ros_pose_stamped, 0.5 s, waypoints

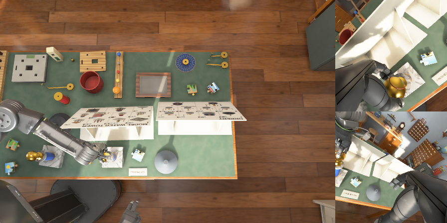R 400 -325 1197, 0 0 -100, 93 36 0, 72, tips 13 -4 105, 20 81 106, 6 82 105, -8 34 55, -18 33 50. L 441 -62 1021, -37 -38 -85, -59 -61 53, 41, tips 14 -13 104, 20 -66 105, 5 -66 105, -8 -34 53, -18 -33 47. Base. Camera 651 -281 2115, 14 14 -98, 70 -71 0
right_pose: {position: {x: 0.4000, y: -0.3251, z: 1.1972}, orientation: {x: 0.567, y: 0.824, z: 0.001, w: 0.001}}
right_gripper: {position: 0.0724}
right_thumb: {thumb_x: 0.0125, thumb_y: -0.0035, thumb_z: 0.1047}
right_index: {index_x: 0.0204, index_y: 0.0812, index_z: 0.1056}
right_middle: {middle_x: 0.0056, middle_y: 0.0817, middle_z: 0.1051}
right_ring: {ring_x: -0.0081, ring_y: 0.0343, ring_z: 0.0551}
right_little: {little_x: -0.0177, little_y: 0.0327, little_z: 0.0497}
left_pose: {position: {x: 0.4407, y: -0.0618, z: 1.0210}, orientation: {x: 0.891, y: -0.361, z: -0.105, w: 0.256}}
left_gripper: {position: 0.0410}
left_thumb: {thumb_x: 0.0135, thumb_y: -0.0125, thumb_z: 0.1044}
left_index: {index_x: 0.0204, index_y: -0.0660, index_z: 0.1052}
left_middle: {middle_x: 0.0046, middle_y: -0.0664, middle_z: 0.1053}
left_ring: {ring_x: -0.0084, ring_y: -0.0335, ring_z: 0.0527}
left_little: {little_x: -0.0178, little_y: -0.0334, little_z: 0.0474}
base: {forward: 0.0000, left: 0.0000, turn_left: 0.000}

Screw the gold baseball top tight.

right_pose: {position: {x: 0.4002, y: -0.3256, z: 1.1969}, orientation: {x: 0.567, y: 0.824, z: 0.001, w: 0.001}}
right_gripper: {position: 0.0721}
right_thumb: {thumb_x: 0.0124, thumb_y: -0.0035, thumb_z: 0.1047}
right_middle: {middle_x: 0.0056, middle_y: 0.0810, middle_z: 0.1051}
right_little: {little_x: -0.0175, little_y: 0.0327, little_z: 0.0498}
left_pose: {position: {x: 0.4410, y: -0.0667, z: 1.0167}, orientation: {x: 0.489, y: -0.828, z: -0.237, w: 0.139}}
left_gripper: {position: 0.0260}
left_thumb: {thumb_x: 0.0138, thumb_y: -0.0415, thumb_z: 0.0966}
left_index: {index_x: 0.0187, index_y: -0.0507, index_z: 0.1022}
left_middle: {middle_x: 0.0047, middle_y: -0.0506, middle_z: 0.1014}
left_ring: {ring_x: -0.0084, ring_y: -0.0334, ring_z: 0.0492}
left_little: {little_x: -0.0179, little_y: -0.0339, little_z: 0.0446}
base: {forward: 0.0000, left: -0.0001, turn_left: 0.000}
